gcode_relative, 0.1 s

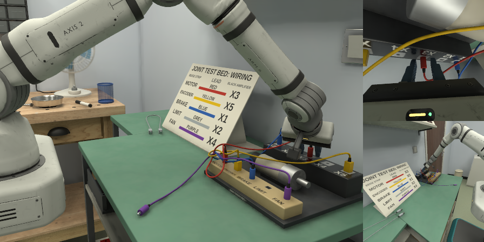R 780 -149 85, 60 38 -71, -53 85 0, 31. Base. Camera 124 -710 372, 43 87 -26, 90 -44 1

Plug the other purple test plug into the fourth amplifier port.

G91 G1 X-6.9 Y-3.9 Z9.1 A0.0 B0.0 C-0.5 S30.7
